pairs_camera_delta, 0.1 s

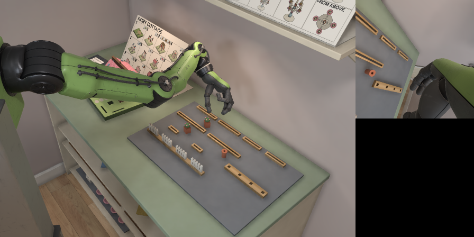R 144 -31 1283, -7 99 -13, 96 10 26, 42, tips 15 18 124, 24 75 125, 7 75 126, -10 40 66. Base. Camera 1859, 1 -77 -64

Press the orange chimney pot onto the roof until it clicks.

position x=-1 y=-1 z=+0 rotation rx=-0.1 ry=+0.0 rz=-0.1 grip=-1 thumb thumb_x=+0 thumb_y=+0 thumb_z=+0 index index_x=+0 index_y=+0 index_z=+0 middle middle_x=+0 middle_y=+0 middle_z=+0 ring ring_x=+0 ring_y=+0 ring_z=+0 | base forward=+1 left=+0 turn_left=-5.1
